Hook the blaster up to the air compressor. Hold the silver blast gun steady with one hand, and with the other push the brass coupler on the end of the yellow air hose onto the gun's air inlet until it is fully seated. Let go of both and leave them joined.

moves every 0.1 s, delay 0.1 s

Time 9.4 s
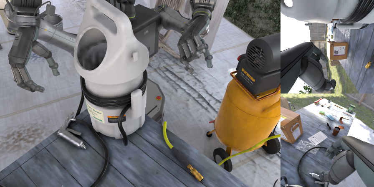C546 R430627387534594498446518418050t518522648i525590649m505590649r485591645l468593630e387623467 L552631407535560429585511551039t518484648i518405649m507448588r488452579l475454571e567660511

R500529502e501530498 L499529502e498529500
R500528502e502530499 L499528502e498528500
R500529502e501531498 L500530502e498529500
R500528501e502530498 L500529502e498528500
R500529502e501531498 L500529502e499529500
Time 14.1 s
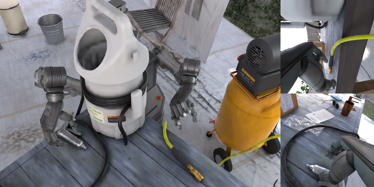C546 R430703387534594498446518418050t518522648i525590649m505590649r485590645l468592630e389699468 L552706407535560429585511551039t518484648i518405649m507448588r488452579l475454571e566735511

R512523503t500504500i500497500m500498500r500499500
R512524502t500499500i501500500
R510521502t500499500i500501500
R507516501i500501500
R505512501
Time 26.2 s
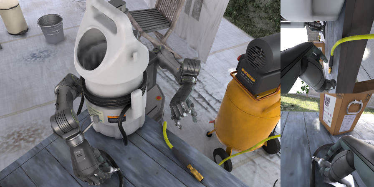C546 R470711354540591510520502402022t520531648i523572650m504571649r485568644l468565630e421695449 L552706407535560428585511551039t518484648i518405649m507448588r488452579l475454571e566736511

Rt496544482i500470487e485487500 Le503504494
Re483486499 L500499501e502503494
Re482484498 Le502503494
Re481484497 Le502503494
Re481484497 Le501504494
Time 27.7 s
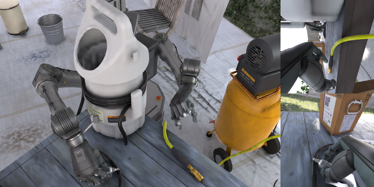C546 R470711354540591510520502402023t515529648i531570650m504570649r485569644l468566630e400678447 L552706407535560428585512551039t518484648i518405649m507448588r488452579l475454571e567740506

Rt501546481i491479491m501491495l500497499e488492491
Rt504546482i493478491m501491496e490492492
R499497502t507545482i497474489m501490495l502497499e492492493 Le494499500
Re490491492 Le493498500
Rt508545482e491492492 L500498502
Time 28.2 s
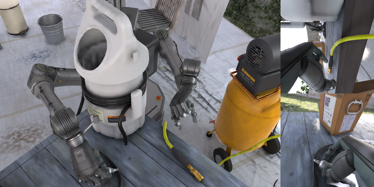C546 R470711354540591510520502402023t511530648i526571650m505570649r485569645l467566630e395676445 L552706407535560428585511551039t518484648i518405649m507448588r488452579l475454571e566740505

R499498503501499500500t509545482i503472488l500498499e494494494 Le495499500
Re495494494 Le495498500
R499497503t510546482l498500500
Re497495496 Le496498500
R500498503500500501500i499474489l498500500 L500499501
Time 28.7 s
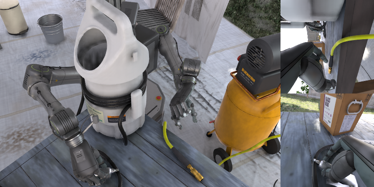C546 R470711354541591510521502402023t513530648i524570650m505570649r485569644l468564629e391674442 L551706407535560428585511551039t518484648i518405649m507448588r488452579l475454571e564740506

hold
Rt510546481l499501500
Ri502472488l501501500
hold
hold
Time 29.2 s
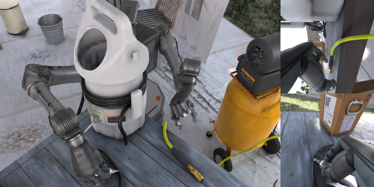C546 R470711354540591510520502402023t514530648i521571650m504570649r485568644l466565629e391674442 L552706407535560429585511551039t518484648i518405649m507448588r488452579l475454571e563740506

hold
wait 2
L496499492t500497500i500503500
L492500480t500495500i500505500
Rt510545481i502471487 L486502464501499499500
L482502453t500496500i500505500
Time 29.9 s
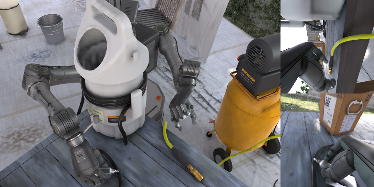C546 R470711354540591510520502402023t515530648i521571650m505570649r485568644l467565629e391674442 L550706403535561429585511551034t518480648i518409649m507448588r488452579l475454571e563739505

L481504449501499498500t500496500
Ri500472488 L481505450t501493499i501508499r500500499l500500499
L482508456t501500500i499501500r500499500l499500500
L483512463t500501500i499499500r500500501l500500501
L486515473t499502500r500500501l500500501
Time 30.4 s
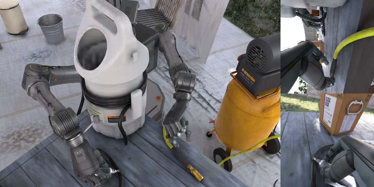C546 R470711354540591510520502402022t517531648i523571650m505570649r485568644l467565629e391673442 L543709384537562431585508553026t518475648i518414649m507448588r488452578l474454571e555722503

L490517482i500499500
L493516490
L495513495
L497509498
L498504500
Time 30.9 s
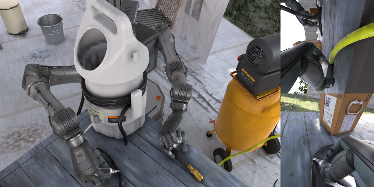C546 R470711354540591510520502402022t517531648i523571650m505570649r485568644l467565629e391674442 L540716377537561430585509553028t517476648i518413649m507448588r488452579l474454571e550717502

hold
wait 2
Lt501498500i500502500
Lt501496500i500505500
Lt500496500
Lt500496500i500505500
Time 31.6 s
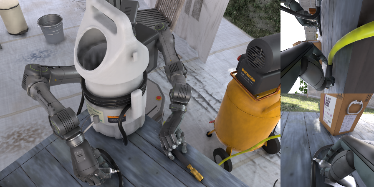C546 R470711354540591510520502402022t518531648i523571650m505570649r485568644l467565629e391674442 L539717377537561430585509552026t518475648i518414649m507448588r488452579l474454571e549718502

Li500505500m500500501
Lt500497501i500505500
Lt500497501i500505500
Lt500496500i500505500
Lt500494500i500505500
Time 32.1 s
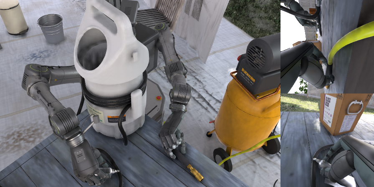C546 R470711354540591510520502402022t518531648i523571650m505570649r485568644l467565629e391674442 L539717377537561430585509552017t518470648i518421649m507449588r488452579l474454571e549718502

Lt500494500i500505500
Li500506500
Lt499495500i500506500
Lt500489497i501511497m500500499r500500499l501500499
Lt503473490i505525489m500500496r500500496l501500497
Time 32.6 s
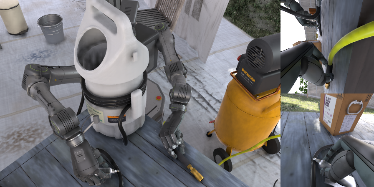C546 R470711354540591510520502402022t518531648i523571650m505570649r485568644l467565629e391674442 L539716377537561430585509552008t518464649i518428650m507449589r488452579l474454571e549718502

Lt505459481i508538479
Lt505458480i507539478m500500496r500500496l501500497
Li506541478m500500496r500500496l501499497
Lt507459481m500500496l501499497
Rt506544482i500471487m500490496r500498499 Lm500500496r500500497l500499497
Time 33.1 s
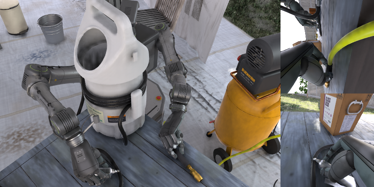C546 R470711354540591510520502402022t518531648i523571650m505570649r485567644l467565629e391674442 L539717377537561430585509553004t517460648i520429649m507448583r488452574l475453567e549718502

Lm500500496r500499497l500500497
hold
Ri496475490m501491497 Lt507459480m500500497r500499497l500499497
Ri495477490m501491496 Lm500499497r500499497
hold
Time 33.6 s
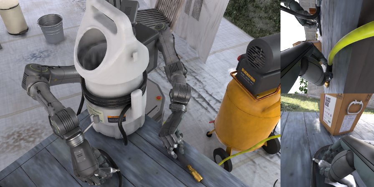C546 R470711354540591510520502402022t519531648i528570650m504570649r485568644l467565629e391673442 L539717377537561430585509553004t517461648i519429649m508448578r489452570l475452563e549718502

Ri498472488 L501498503m500499498r499499498l500499499
Ri499470487m501490495
hold
Lt508460481r500498499
Rt502544482i495476490 L500499502
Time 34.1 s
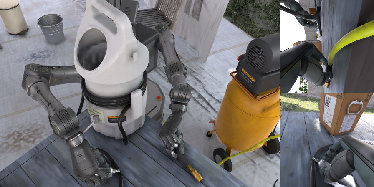C546 R470711354540591510520502402021t520531648i528571650m504570649r485568644l467565629e391673442 L540716377537561430585509553005t517460648i519428649m508447575r488450567l474451561e550718502

hold
hold
Rt504543482i498472488
hold
Ri500471487
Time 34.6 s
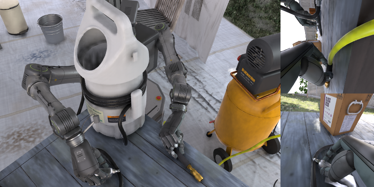C546 R470711354540591510520502402021t518532648i523571650m504571649r485569644l467565629e391673442 L540717377537561430585509553005t518460648i519429649m508447575r488449566l474451561e550718502

Rt504542482i502469486
hold
R500498503i500471487 L501494503
R501498504501499499500t502543482i498474489m501491497 L503487505500503499500
R503497506501498499500 L507479507499506496500
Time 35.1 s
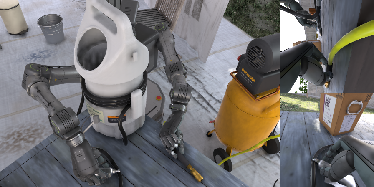C546 R470711354540591510520502402020t519532648i526570650m504570648r485568644l467565629e391673442 L540716377537561430585509553005t518460648i519429649m508447575r488449566l474451561e550718502

R505496507500497499500 L510473508498511490500
R507495508500497499500 L511475508496513484500
R508495508500496499500 L511481506495514479500
R508495508501496498500 L510487505494514476500
R508495508 L509491504494514474500
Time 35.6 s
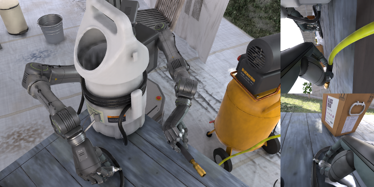C546 R472710355541591511523502403020t518532648i525570650m505570649r485568644l467565629e392672443 L543708378536554424591498541005t519461648i519429649m508447575r488449566l474451561e553712503

R508495509501497498500 L508492504494514474500
R508494509500497498500 L508492504494514474500
R508495509500496498500 L507491504494514474500
R508494508 L507491504494514474500
R508495508500496499500 L506492504494514474500
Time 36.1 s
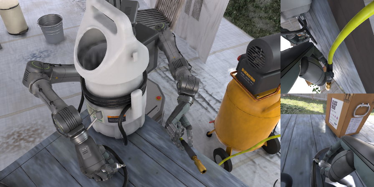C546 R476708357542590513527502404020t518532648i525570650m505570649r485568644l467565629e393670443 L546704378535534413592468525005t521461648i519429649m508447575r488449566l474451561e555713503

R508495508500497499500 L505491504494514474500
R507497508500497499500t505525488i499480492m500492497r501498499 L504491504494514474500
R507498507500497498500i498479491m500493497 L503491503494514474500t499459480
R497499501500501500500t501490506i501501501m500503503r500500502l500498501 L499500502501497506500t496460481
Rt501493505i501500500m500501503r499500502
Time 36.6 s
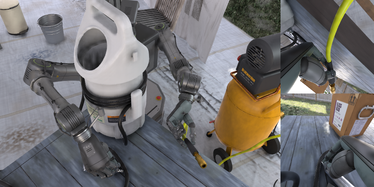C546 R479707360543589515531501405000t517553642i524561648m505560646r486565642l467565629e394668444 L548701379527515405579440512004t528460648i519429649m508447575r488449566l474451561e556714503

Rt501496505i499500501m500500503r499499502 Lt494461481i509541477
Rt501502502m500498501r500496500 L498501502502496507500
Rt501504500i500499500 L499499502t493461481
Rt502516495i499491497m500496498
Rt503523491i499487495m500494497 Lt492461481
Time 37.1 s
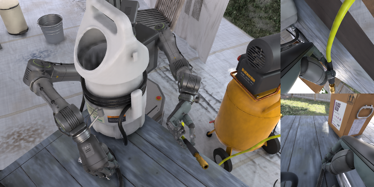C546 R478707359543589515530501404000t518548648i525562650m505561649r485562645l468563630e394669444 L548702379531522407585449516004t528460648i519429649m508447575r488449566l474451561e556714503

Rt505535483i498480491m501491495
Rt504527487i499483492m501493496
Rt504525488i498484493m501494497 Lt491461481i508542477
Rt504528485i496482491m500493496
Rt505532482i494481490m501491495
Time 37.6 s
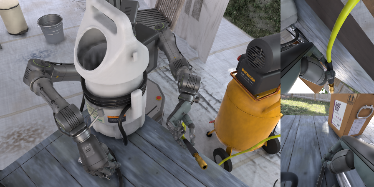C546 R478707359543589515530501404000t518554646i529560649m505559648r485561644l468563630e394669444 L548702379531522407585449516004t526460648i519429649m508447575r488449566l474451561e555713503

Ri496479490m501491495
Rt507534480i497476488m501490494
Ri495477489
Ri497476488
Rt507533481m501490495
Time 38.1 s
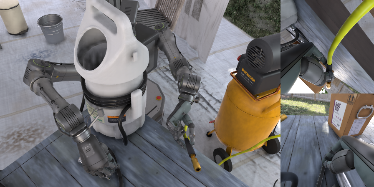C546 R478707359543589515530501404000t516557645i526562650m504560648r485561644l468563630e394669444 L548702379531522407585449516005t518461648i519429649m508447575r488449566l474451561e556713503

hold
Lt506462482i507543476
Lt510463483
hold
Lt512463483
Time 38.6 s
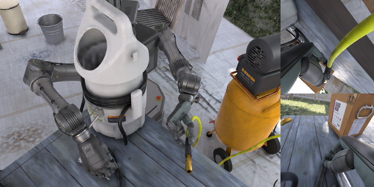C546 R478707359543589515530501404000t516557645i526562649m504559648r485561644l468563630e394669444 L548702379531522407585449516003t509459646i520429649m508447575r488449566l474451561e556714503

hold
Lt513462483
hold
hold
hold
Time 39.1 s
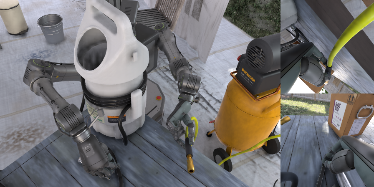C546 R478707359543589515530501404000t516557645i526562649m504559648r485561644l468563630e394669444 L548702379531522407585449516004t512459647i520429649m508447575r488449566l474451561e556714503

hold
Lt509461482i507542477
hold
hold
hold
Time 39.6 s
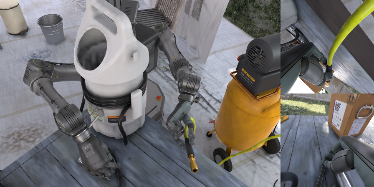C546 R478707359543589515530501404000t516557645i526562649m504559648r485561644l468563630e394669444 L548702379531522407585449516005t516460647i519429649m508447575r488449566l474451561e556714503

hold
hold
hold
hold
R495497501501505501500t507530483i497478490m502492496r500501501l499502500 Lt507460481
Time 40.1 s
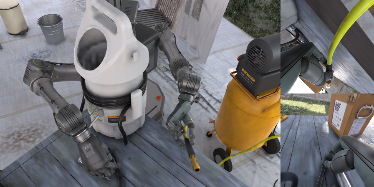C546 R478707359543589515530501404000t516557645i526562649m504559648r485561644l468563630e394669444 L548702379531522407585449516005t518460647i519429649m508447575r488449566l474451561e556714503

R489495499502510502500t504510494i499494496m500504499r499510501l499508501
R482492497504518504500t502482502i499515500m500515501r499521501l499521501
R477491495506524505500t501468503i500519499m499530503r500525500l501519500
R474492495507528506500t501467504i499520501m499523502r501516499l501513499
R474494496507530507500t500481501i500514500m501513499r501508499l501509499
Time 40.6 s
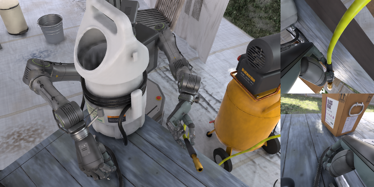C546 R474706357542590512515506401013t518543647i525573649m504575650r484581646l467581631e394668445 L548702379530522407585449516005t522461648i519429649m508447575r488449566l474451561e556714503

R475499498507530507500 Lt500460481
R477503499507530507500r500501500
R481509501506528507500 Lt496460481
R486512501506524506500
R493516502504517505500 Lt495461481
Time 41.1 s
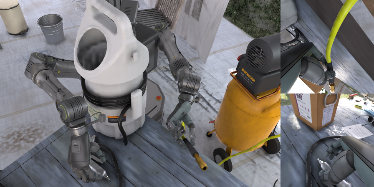C546 R464706355538592505475515404045t518524648i525587649m505588649r485588645l468590630e397662447 L548702379531522407585449516005t526460648i519429649m508447575r488449566l474451561e556713503

R499517502
R502516503
R503512503 Lt494461482
R502507502500501500500
hold
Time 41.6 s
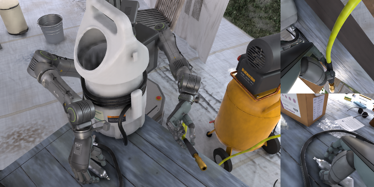C546 R463713355535594503460517410045t518524648i525587649m505588649r485588645l468590630e401660447 L548702379531522407585449516005t525460648i519429649m508447575r488449566l474451561e555713503

hold
R500499502
Lt493461481i508542476
hold
hold
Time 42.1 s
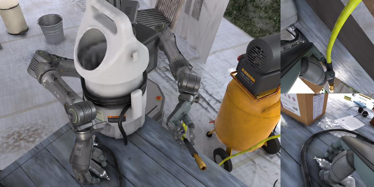C546 R463714355535594502459517410045t518524648i525587649m505588649r485588645l468590630e401660447 L548702379531522407585449516005t524460648i519429649m508447575r488449566l474451561e555713503

hold
hold
hold
hold
Rr499500500
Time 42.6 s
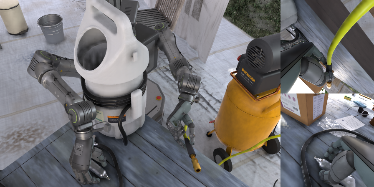C546 R463714355535594502460517410045t518524648i525587649m505588649r485588645l468590630e401660447 L548702379531522407585449516005t518461647i520429649m508447575r488449566l474451561e556713503

hold
Lt504461483i507543476
hold
Lt511463484
Rr500500501
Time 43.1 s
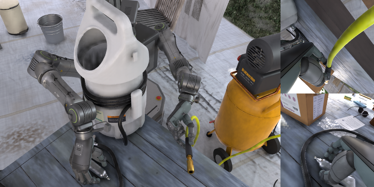C546 R463714355535594502460517410046t518524648i525587649m505588649r485588644l468590630e401660447 L548702379531522407585449516003t510459646i520429649m508447575r488449566l474451561e556714503

hold
Lt511462483
hold
Lt512462483i507542476
Rr500501500
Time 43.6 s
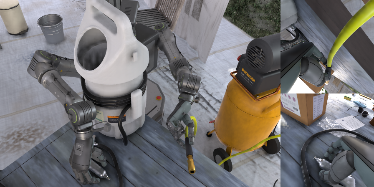C546 R463714355535594502460517410046t518524648i525587649m505588649r485588645l468590630e401660447 L548702379531522407585449516004t512460647i520429649m508447575r488449566l474451561e556714503

hold
hold
Rr501501500
hold
hold
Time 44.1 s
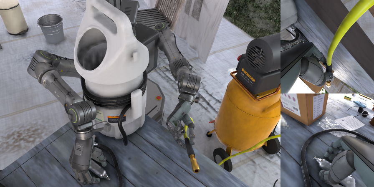C546 R463714356535594502459517410046t518524648i525587649m505588649r485588645l468590630e401660447 L548702379531522407585449516005t517461647i519429649m508447575r488449566l474451561e556714503

Rr500501500
hold
hold
Rr499501500
Rr499500500 Lt507460482i508542477
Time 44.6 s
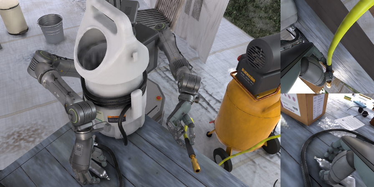C546 R463714356535594502459517410046t518524648i525587649m505588649r486588645l468590630e401660447 L548702379531522407585449516005t517461648i519429649m508447575r488449566l474451561e556714503

Rt500503500i500497500m500497500r499496500l500497500
Rt500504500i500496500m500496500
Ri500496500r500495500l499496500
Rt500503500i500496500m500496500r500495500l499496500
Rt500503500i500496500m500496500r500495500l500496500 Lt498461482
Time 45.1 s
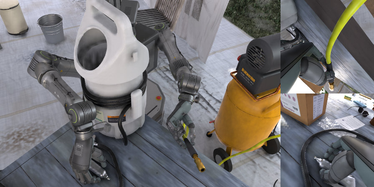C546 R463714355535594502460517410039t518528647i525583649m505584649r485584644l468587630e401660447 L548702379531522407585449516005t525461648i519429649m508447575r488449566l474451561e556713503

Ri500496500m500496500r500495500l500495500
Rt500503500i500496500m500496500r500495500l500495500 Lt494461482
Rt500503500i500496500m500496500r500495500l500495500
Rt500503500i500496500m500496500r500495500l500494500
Rt500503500i499500500m500496500r500495500l500494500 Lt493461482i509542476
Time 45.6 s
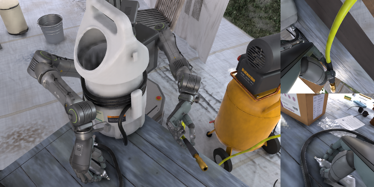C546 R463714355535594502460517410029t518531648i525578649m505578649r485576644l467580630e401660447 L548702379531522407585449516004t526460648i519429649m508447575r488449566l474451561e556713503

Rt500504500m500496500r500495500l500494500
Rt500499500i500501500m500496500r500495500l500494500
Rt500502500i500499500m500501500r501500500l500498500
Rt501518495i500490497m500496498r501500500l500502500 Lt493461482
Rt503535487i499482494m500493496
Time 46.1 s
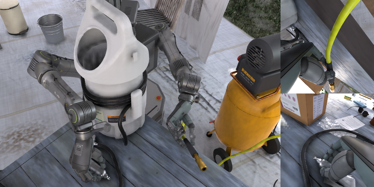C546 R463714355535594502460517410026t518532648i525578649m505574649r485570645l467571630e401660447 L548702379531522407585449516005t525460648i519429649m508447575r488449566l474451561e555713503

Rt504541482i499478492m500489495r500496498
Rt504539483r500495498
Ri500476492m501488496r500493497l500499500 Lt494461482i509543476
Rr501494498
Rt503538483
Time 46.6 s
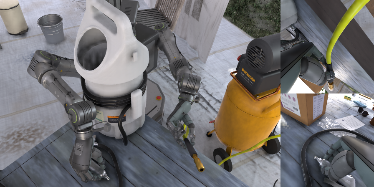C546 R463714356535594502459517410020t519537647i525576649m504574648r485570644l467574630e401660447 L548702379531522407585449516005t522461648i519429649m508447575r488449566l474451561e556713503

Ri498477491
hold
R499499501500499500500
R495500499500498500500 Lt496460481
R490500497500496500500
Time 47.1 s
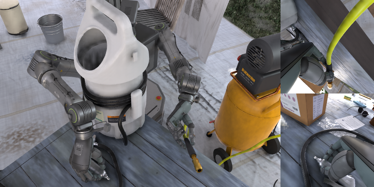C546 R463714355535594502460517410020t520537647i525575649m505573649r486569644l467573630e401660447 L548702379531522407585449516005t520461648i519429649m508447575r488449566l474451561e555713503

R484500494500494500500
R479500492500492500500
R476499491500491500500
R477500491500491500500t500539483m500489495
R479500492500492500500 L500498502t502461482
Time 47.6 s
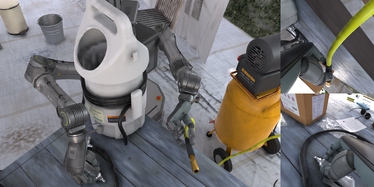C546 R458714353535594505467517407020t521536647i525575649m505573649r486568644l467573630e396666445 L548702379530522407585449516005t515461648i519429649m508447575r488449566l474451561e556713503

R484500494500493501500
hold
hold
Lt505461482
R498500502500500500500
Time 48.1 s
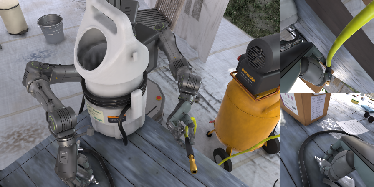C546 R452714350534594508474517405020t520536647i525575649m504572649r486568644l467573630e393671443 L548702379530522407585449516005t513461647i519429649m508447575r488449566l474451561e556713503

hold
Lt507461482
hold
R499499502t499539483r500497499
Lt508461482
hold
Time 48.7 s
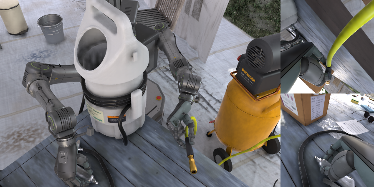C546 R452714350534594508474517405020t520536647i525575649m504572649r486568644l467573630e392672443 L548702379531522407585449516005t513460647i519429649m508447575r488449566l474451561e556713503

hold
Lt509461482i508542476
hold
hold
Rt498539483m501489495
